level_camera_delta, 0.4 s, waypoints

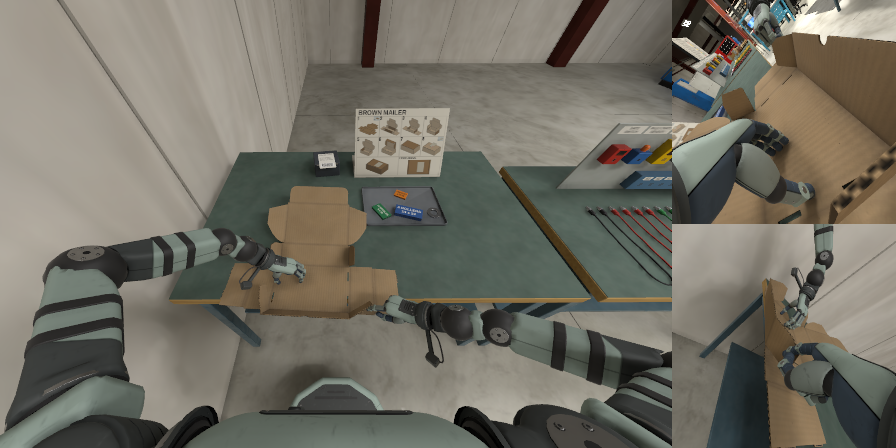R 142 659 210, -21 97 13, -83 -25 50, 0, tips 28 66 79, 24 91 102, 4 34 54, -8 32 50. L -152 684 332, 1 100 -5, -99 1 -13, 58, tips 13 -2 104, 18 -73 105, 4 -73 104, -10 -75 102. Base. Head 0 50. Camera 1558, 0 77 64, 100 0 0

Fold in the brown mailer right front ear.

R459490536500476500500t500500500i499502499m500500500r500500500 L497511498499500501498t499497500i500499500m499499501r500500500 B500500500 E499500
